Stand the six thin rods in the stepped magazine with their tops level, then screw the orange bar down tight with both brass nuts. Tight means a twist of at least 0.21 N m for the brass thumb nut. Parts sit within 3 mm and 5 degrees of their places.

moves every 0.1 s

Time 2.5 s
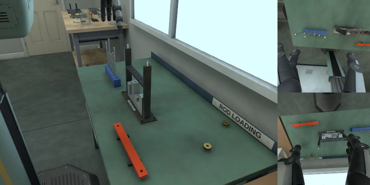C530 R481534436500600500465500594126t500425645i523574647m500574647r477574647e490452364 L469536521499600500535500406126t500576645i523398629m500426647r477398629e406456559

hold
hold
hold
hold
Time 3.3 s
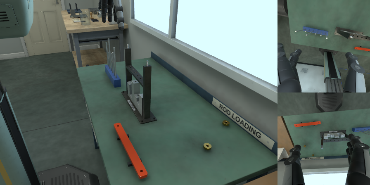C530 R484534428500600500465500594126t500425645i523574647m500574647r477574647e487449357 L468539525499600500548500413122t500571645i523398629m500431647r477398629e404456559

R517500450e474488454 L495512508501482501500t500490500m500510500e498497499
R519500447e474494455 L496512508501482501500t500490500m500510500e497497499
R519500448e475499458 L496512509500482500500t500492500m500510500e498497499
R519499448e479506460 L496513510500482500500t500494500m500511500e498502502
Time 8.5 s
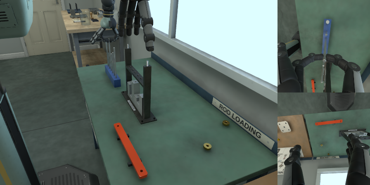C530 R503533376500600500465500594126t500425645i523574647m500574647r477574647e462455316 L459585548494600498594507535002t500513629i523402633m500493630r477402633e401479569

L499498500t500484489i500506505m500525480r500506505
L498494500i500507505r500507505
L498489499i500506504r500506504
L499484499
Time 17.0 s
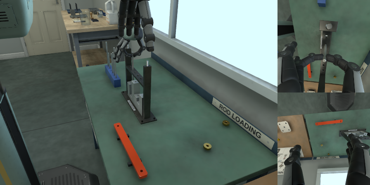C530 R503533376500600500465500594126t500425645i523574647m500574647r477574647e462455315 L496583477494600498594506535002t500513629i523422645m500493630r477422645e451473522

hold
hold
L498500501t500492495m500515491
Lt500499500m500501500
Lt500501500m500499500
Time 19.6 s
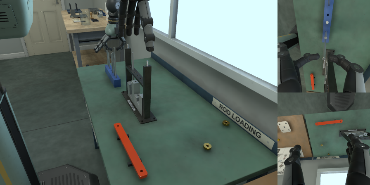C530 R503533376500600500465500594126t500425645i523574647m500574647r477574647e461455316 L470589520494600498594506535020t500520629i523400632m500482630r477399631e423478558

Lr500498498
hold
hold
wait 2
L500499499
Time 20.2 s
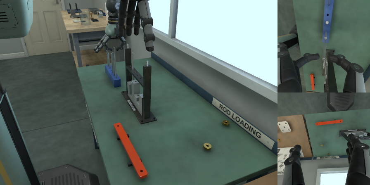C530 R503533376500600500465500594126t500425645i523574647m500574647r477574647e461455316 L470589520494600498594506535020t500520629i523400632m500482630r477399631e422478558

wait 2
L498500500
hold
L498501501t500497500i500497498m500503500r500498498
L498502501t500495500m500505500
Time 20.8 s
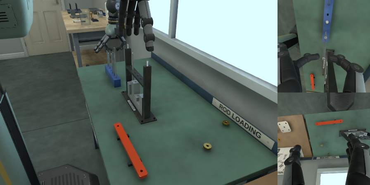C530 R503533376500600500465500594126t500425645i523574647m500574647r477574647e461455316 L470589519494600498594506535019t500520629i523399631m500483630r477399631e423478558

L498503501
L498503501500500501500t500496500m500505500
Lt500497500m500505500
Lt500497500m500505500
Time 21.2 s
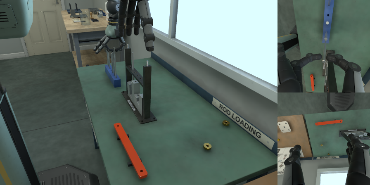C530 R503533376500600500465500594126t500425645i523574647m500574647r477574647e461455316 L470590520493600498594507535009t500515629i523398629m500489630r477400631e423479558

Lt500496500m500505500
Lt500498500m500502500
Lt500495496i500502502m500509494r500499499
Lt500489492i500506505m500518487r500502502
Lt500485488m500524480r500505504
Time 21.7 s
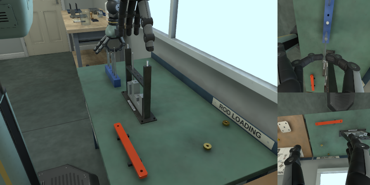C530 R503533376500600500465500594126t500425645i523574647m500574647r477574647e461455316 L470590520493600498594507535003t500512628i523400631m500492630r477401632e423479558

Lt500486490i500506505m500523482r500507505
L499494500t500484490i500506505m500525482r500507505
L498485500i500507505r500507505
L499475500t500484489i500507505r500507504
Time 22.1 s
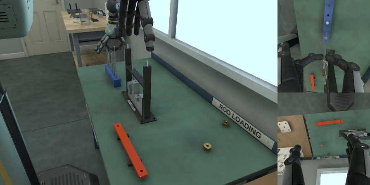C530 R503533376500600500465500594126t500425645i523574647m500574647r477574647e461455316 L470588520494600498594507535002t500512629i523407637m500492630r477409638e422478558

L499465500m500525481r500506504
L500459500i500505503r500505503
L499458499i500503502r500505502e491477498
L502462490500500500500i500503502r500502501e499477492
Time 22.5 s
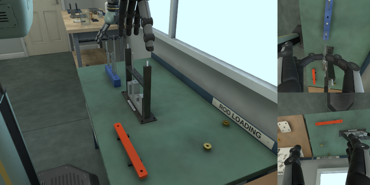C530 R503533376500600500465500594126t500425645i523574647m500574647r477574647e461455315 L470574520494600498594507535002t500512629i523413641m500492630r477415642e418469559

L507468475i500502501r500503501
L511476462i500501500m500525480r500504502
L514481456
L516485453i500502501r500503501
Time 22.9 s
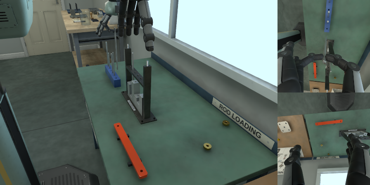C530 R503533376500600500465500594126t500425645i523574647m500574647r477574647e462455316 L475560505494600498594506535002t500512629i523415642m500492630r477420644e425463551

L515487452i500504502
L515487453e527492468
L515486453e526491465
L516486453i500503501e524491462
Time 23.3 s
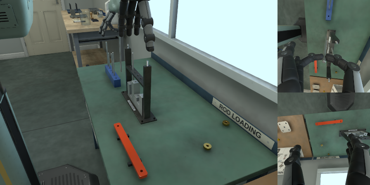C530 R503533376500600500465500594126t500425645i523574647m500574647r477574647e462455316 L482555484494600498594507535002t500512629i523419644m500492630r477422645e437459536

L518486454e520485457
L518486455e518486456
L517486455i500502501e517492457
L517487458
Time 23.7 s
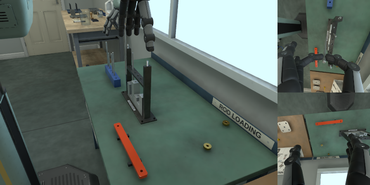C530 R503533376500600500465500594126t500425645i523574647m500574647r477574647e462455316 L490549464493600498593507535002t500512629i523421645m500492630r477422645e445454517

L520488463
L522490474
L523494488
L522497498
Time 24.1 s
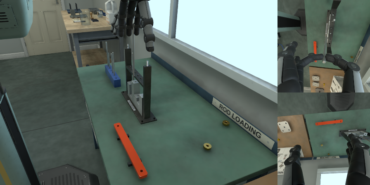C530 R503533376500600500465500594126t500425645i523574647m500574647r477574647e462455316 L500545451493600498593507535002t500512629i523423645m500492630r477422645e449454502

L519500504
L513500506
hold
hold
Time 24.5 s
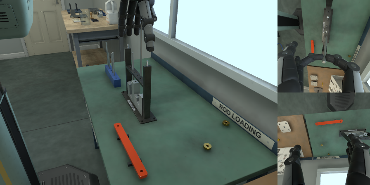C530 R503533376500600500465500594126t500425645i523574647m500574647r477574647e462455316 L506546453493600498593507535002t500512629i523423645m500492630r477422645e451455498

L498499500500500499500
hold
hold
hold
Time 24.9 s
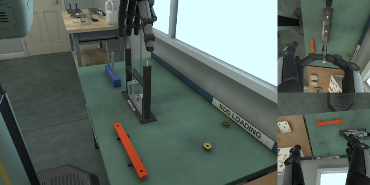C530 R503533376500600500465500594126t500425645i523574647m500574647r477574647e461455316 L506546452494600498594506535002t500512629i523423645m500492630r477422645e451455498

L498499502
L497499502
L497499502
hold
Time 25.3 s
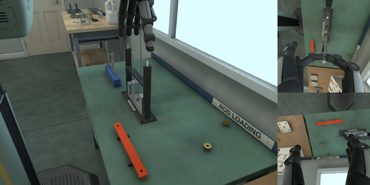C530 R503533376500600500465500594126t500425645i523574647m500574647r477574647e462455316 L506546453494600498594506535002t500512629i523423645m500492630r477422645e451455499

hold
hold
L498500499
L498501498
L498501497
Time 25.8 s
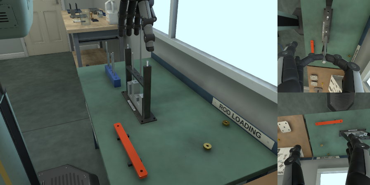C530 R503533376500600500465500594126t500425645i523574647m500574647r477574647e462455316 L506546452494600498594506535002t500512629i523423645m500492630r477422645e451455499

L498501496
L498501496
L499501497
L498501498
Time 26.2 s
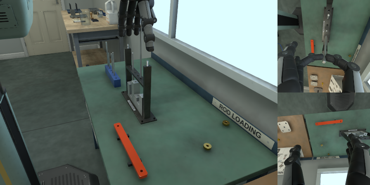C530 R503533376500600500465500594126t500425645i523574647m500574647r477574647e462455316 L506547451494600498594506535002t500512629i523423645m500492630r477422645e451456497

L498502498
L498502499
L498502500
L498503501
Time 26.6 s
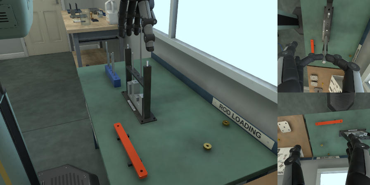C530 R503533376500600500465500594126t500425645i523574647m500574647r477574647e462455316 L506548450494600498594506535002t500512629i523423645m500492630r477422645e452457497

L498504501
hold
L498500501
hold
hold
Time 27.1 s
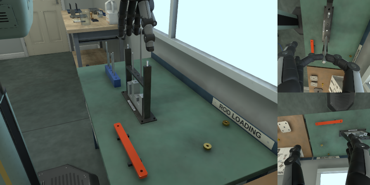C530 R503533376500600500465500594126t500425645i523574647m500574647r477574647e462455316 L506550450494600498594506535002t500512629i523423645m500492630r477422645e452458497

L498510504
L497522507
L498532507
L499537504
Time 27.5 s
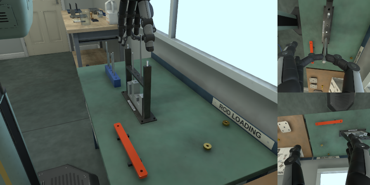C530 R503533376500600500465500594126t500425645i523574647m500574647r477574647e462455316 L506558452494600498594506535002t500512629i523423645m500492630r477422645e454462499

L498542502
L498543500e509524495
L498534500
L498524501
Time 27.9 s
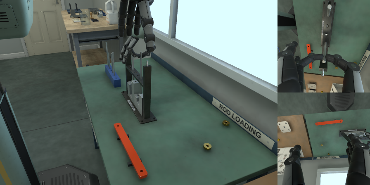C530 R503533376500600500465500594126t500425645i523574647m500574647r477574647e461455316 L506576452494600498594507535002t500512629i523423645m500492630r477422645e457472499

L498512502
L498503501
hold
hold
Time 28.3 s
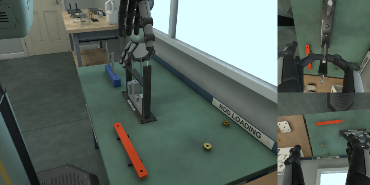C530 R503533376500600500465500594126t500425645i523574647m500574647r477574647e461455316 L505579452494600498594506535002t500512629i523423645m500492630r477422645e458474499

hold
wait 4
L498500501
L498501501
L498502501
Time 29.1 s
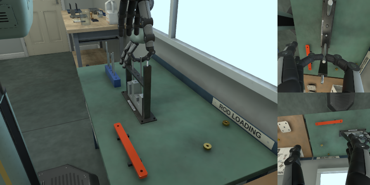C530 R503533376500600500465500594126t500425645i523574647m500574647r477574647e462455316 L505580452494600498594506535002t500512629i523423645m500492630r477422645e458475499

L498503501
L498505501
L498506501
L498505501
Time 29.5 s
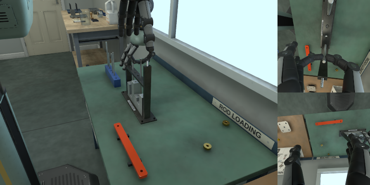C530 R503533376500600500465500594126t500425645i523574647m500574647r477574647e462455316 L505582452494600498594506535002t500512629i523423645m500492630r477422645e458476499

L498503501
L498501501
L498500501
hold
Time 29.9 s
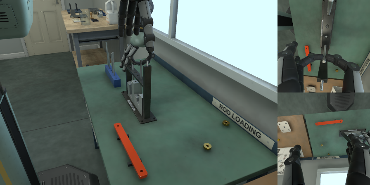C530 R503533376500600500465500594126t500425645i523574647m500574647r477574647e462455316 L505583452494600498594506535002t500512629i523423645m500492630r477422645e459477499

hold
L498500501t500488492m500520485
Lt500496498m500508496
Lt500501500m500501500
Lm500499500
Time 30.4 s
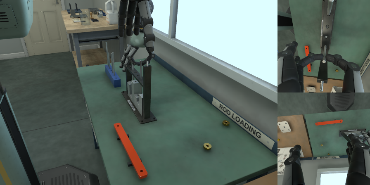C530 R503533376500600500465500594126t500425645i523574647m500574647r477574647e461455316 L505584452494600498594506535005t500514629i523423645m500491631r477422645e459477499

Lt500501500
L498497500m500499499
L498487500t500503499m500497499
L498475502t500507499i500492496m500492499r500492496
L494466512t500509499i500486492m500491500r500484491
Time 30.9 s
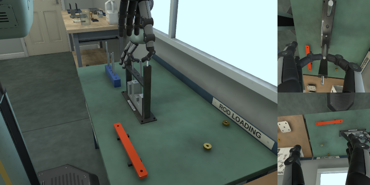C530 R503533376500600500465500594126t500425645i523574647m500574647r477574647e462455316 L505578452494600498594506535011t500517629i523421645m500488630r477420644e458474500

L488464525t500504500i500486492m500494500r500484490
L481474538i500487491r500485490
L477489545t500499500i500489492
L475497549i500491493r500493495e481491541
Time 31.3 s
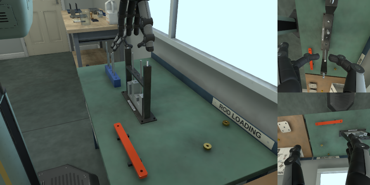C530 R503533376500600500465500594126t500425645i523574647m500574647r477574647e462455316 L498568467495600498594506535021t500521629i523404634m500482630r477401632e451465516

L475499549e479492538
L474499548i500496497e477494538
L473499547e475497538
L474500548r500499499e473497535
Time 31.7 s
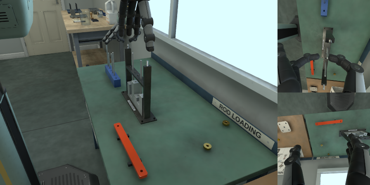C530 R503533376500600500465500594126t500425645i523574647m500574647r477574647e461455315 L488568488495600498594506535021t500520628i523397629m500482630r477398630e440462534

L476502550
L476505550
L475508549e471509533
L476509548e471515532
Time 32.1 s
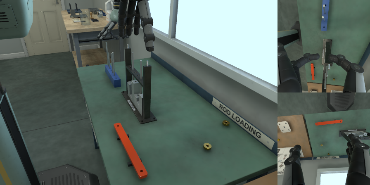C530 R503533376500600500465500594126t500425645i523574647m500574647r477574647e461455315 L478570510494600497594506535021t500520628i523397629m500482630r477399630e427463549

L476510548
L475512548e469517527
L477511547e468518525
L477512547e469517521
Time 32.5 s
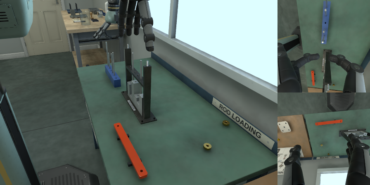C530 R503533376500600500465500594126t500425645i523574647m500574647r477574647e461455315 L469575531494600497594506535021t500520628i523397629m500482630r477399630e412471562

L477513546e473512515
L477514547e471516515
L477513548e471519514
L476514547e474517511
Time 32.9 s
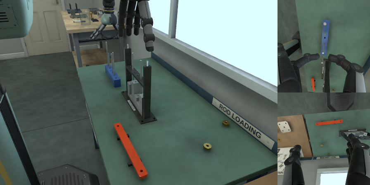C530 R503533376500600500465500594126t500425645i523574647m500574647r477574647e461455315 L459581552494600497594507535021t500520628i523397629m500482630r477399630e398478570

L478515542e478513508
L483519530e488516505
L490521517e496517503
L496520507e503515501
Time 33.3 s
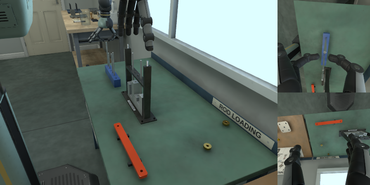C530 R503533376500600500465500594126t500425645i523574647m500574647r477574647e462455316 L452589566494600497594507535021t500520628i523397629m500482630r477399630e391484573

L499518501e506513500
L499511499500500500500e504508500
Le502504500
hold
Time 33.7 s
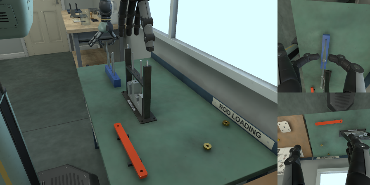C530 R503533376500600500465500594126t500425645i523574647m500574647r477574647e462455316 L452595566494600497594507535021t500520628i523397629m500482630r477399630e391488573

hold
hold
hold
hold
L500499498
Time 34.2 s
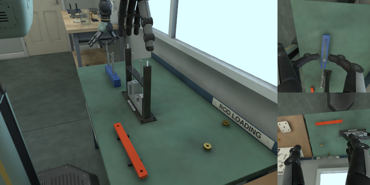C530 R503533376500600500465500594126t500425645i523574647m500574647r477574647e462455316 L452595566494600497594507535021t500520628i523397629m500482630r477399630e391488573

hold
hold
hold
L499500500t500497500m500503500
Lt500495500m500505500
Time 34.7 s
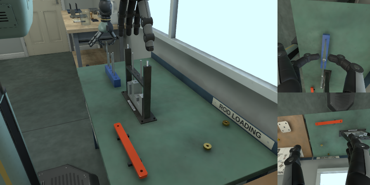C530 R503533376500600500465500594126t500425645i523574647m500574647r477574647e462455316 L452595566494600497594507535018t500519628i523397629m500483630r477399630e392488573

L499500500
Lt500496500m500505500
L499499500t500497500m500505500
Lt500497500m500505500
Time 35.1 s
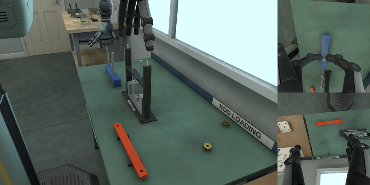C530 R503533376500600500465500594126t500425645i523574647m500574647r477574647e462455316 L452595566494600497594507535008t500515629i523397629m500489630r477399630e392488573

Lt500497500m500505500
Lt500496500m500505500
Lt500495497i500502501m500509495r500501500
Lt500490492i500504504m500517487r500503502
Lt500485488i500506505m500524479r500505504
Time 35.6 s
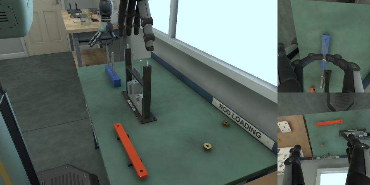C530 R503533376500600500465500594126t500425645i523574647m500574647r477574647e462455316 L452595566494600497594507535002t500513628i523400631m500492630r477402633e392488573

L499498500i500506505m500523481r500505504
L499489499t500484489i500506505m500525481r500504503
L499479499i500506505r500503502
L499467499i500507505
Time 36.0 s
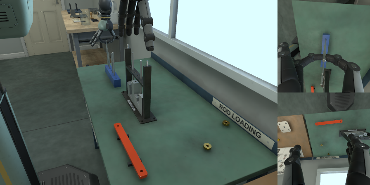C530 R503533376500600500465500594126t500425645i523574647m500574647r477574647e462455316 L452592566494600497594507535002t500512628i523405636m500492630r477409639e390487573

L499459500
L498456499
L495459497t500484489i500503502r500499499
L489466491e492485498
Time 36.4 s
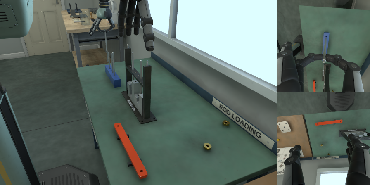C530 R503533376500600500465500594126t500425645i523574647m500574647r477574647e462455316 L451573566494600497594506535002t500512628i523412640m500492630r477413642e385481573

L486472483e491482497
L494478470e502484496
L506484459e517482494
L515488453e529478490
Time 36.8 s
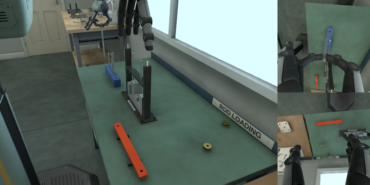C530 R502533376500600500465500594126t500425645i523574647m500574647r477574647e462455316 L450563554494600498594506535002t500512628i523413641m500492630r477416643e385474572

L518491454e532481489
L519492452e534485488
L519491450
L517491451
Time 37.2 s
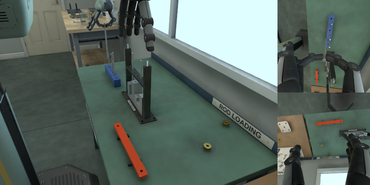C530 R503533376500600500465500594126t500425645i523574647m500574647r477574647e462455316 L458560533494600498594507535002t500512628i523413641m500492630r477416643e399467566

L517490451e537486480
L518491451e537479474
L521491450e538480470
L521491452e537487471
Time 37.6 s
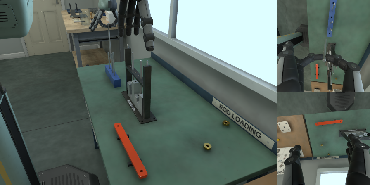C530 R503533376500600500465500594126t500425645i523574647m500574647r477574647e462455316 L466556512494600498594507535002t500512628i523413641m500492630r477416643e415459555

L520491452e536492470
L519492453
L520493452
L522493452
